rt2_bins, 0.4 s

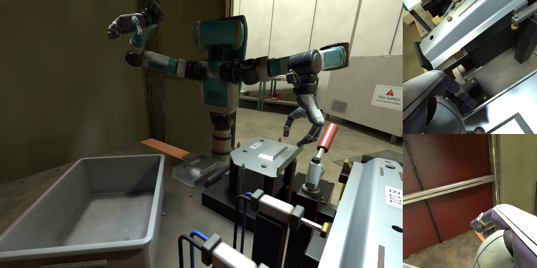R 515 -135 585, 56 51 -65, 73 -67 11, 93, tips 15 -10 122, 21 103 119, 4 105 123, -13 105 119, -28 102 98. L 371 528 245, 14 -43 -89, 0 -90 43, 33, tips 15 -23 122, 21 -71 123, 4 -71 123, -12 -72 120, -28 -74 107. Camera 1002 696 468, -71 -62 -33, -65 76 -1

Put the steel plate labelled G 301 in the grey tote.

0 128 128 128 128 128 128 0 128 128 128 128 128 128 128 128 128 128 128 128 128 128 128 134 137 112 130 129 126 189 128 125 128 128 130 128 128 131 128 128 131 128 128 130 128
